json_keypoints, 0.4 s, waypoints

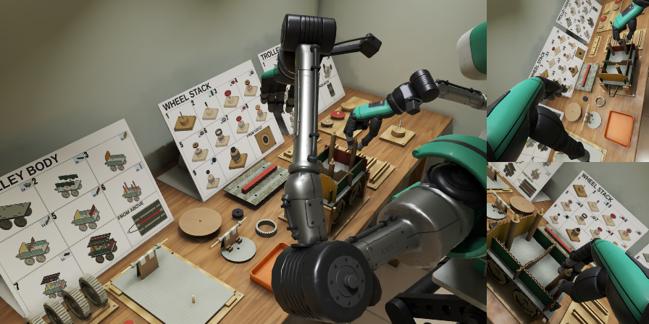R 434 -44 180, 8 17 -98, 82 55 16, 2, tips 15 38 124, 25 59 127, 6 51 123, -10 43 56, -21 40 52. L 320 310 414, 0 0 -100, -87 50 0, 96, tips 15 12 123, 21 -106 124, 4 -106 125, -13 -107 122, -28 -104 102. Base. Camera -204 829 812, 66 -51 -55, -61 -79 1
{"right": {"points": [424.6, -63.8, 298.3, 424.7, -49.6, 178.6, 442.7, -37.4, 182.1], "thumb": [15.2, 37.8, 124.1], "index": [25.3, 58.6, 126.8], "middle": [6.0, 50.9, 123.3], "ring": [-9.8, 42.9, 56.0], "little": [-20.8, 39.8, 52.3]}, "left": {"points": [320.0, 310.2, 534.1, 269.8, 339.3, 414.0, 370.2, 281.3, 414.1], "thumb": [15.1, 12.0, 123.1], "index": [21.1, -105.7, 124.2], "middle": [4.0, -106.2, 125.3], "ring": [-12.5, -106.9, 121.6], "little": [-28.1, -104.4, 102.2]}, "base": [0.0, 0.0, 0.000]}

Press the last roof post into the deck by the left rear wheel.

{"right": {"points": [426.2, -62.8, 296.1, 424.1, -50.7, 176.0, 444.9, -36.7, 179.8], "thumb": [14.9, 35.6, 123.9], "index": [25.3, 60.8, 126.8], "middle": [6.0, 53.2, 123.2], "ring": [-10.0, 42.8, 55.7], "little": [-21.2, 40.3, 52.8]}, "left": {"points": [320.4, 310.6, 533.4, 270.1, 339.7, 413.5, 370.6, 281.7, 413.4]}, "base": [0.5, 0.2, 0.000]}
